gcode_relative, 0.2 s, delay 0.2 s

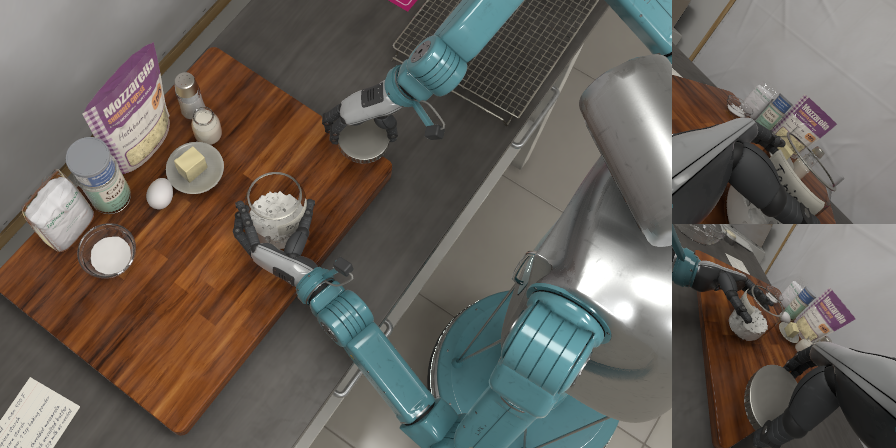R 493 39 143, 0 -1 -100, 83 56 -1, 79, tips 14 -2 125, 21 92 126, 4 92 125. L 540 229 130, 64 -77 -8, -77 -64 0, 95, tips 16 14 122, 21 -100 126, 3 -93 127. Camera 142 612 1395, 22 -31 -93, -81 -58 0

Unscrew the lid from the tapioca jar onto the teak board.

T1 G91 G1 X3.5 Y6.9 Z-25.8 A0.0 B0.0 C0.0 S64.3
T2 G91 G1 X6.9 Y19.3 Z-3.5 A0.0 B0.0 C0.0 S80.5
